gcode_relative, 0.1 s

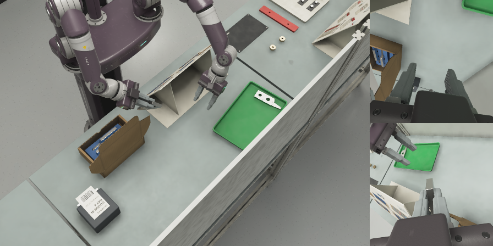R 414 -134 322, 50 58 -64, 55 -79 -28, 12. L 519 51 249, -1 -43 -90, 98 16 -8, 52. Base. Camera 1023 -636 1578, -32 37 -87, 71 70 4

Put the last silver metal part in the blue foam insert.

T1 G91 G1 X-9.4 Y-3.3 Z-6.8 A-2.2 B0.7 C2.6 S0.0
T2 G91 G1 X4.1 Y14.7 Z-5.8 A1.8 B-1.3 C-3.5 S52.3
